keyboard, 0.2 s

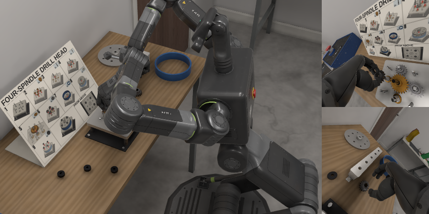R -107 1306 1564, 0 100 0, 24 0 97, 40, tips 14 19 124, 24 74 125, 6 74 125, -10 40 66, -21 39 59. L -194 1229 1321, 0 100 -1, 95 0 31, 18, tips 15 -30 124, 24 -63 126, 6 -62 125, -10 -42 56, -22 -42 51. Camera 1391, 0 68 73, 100 0 0

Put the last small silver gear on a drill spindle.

R> a1 f6 x1 L> f8 w1 x15
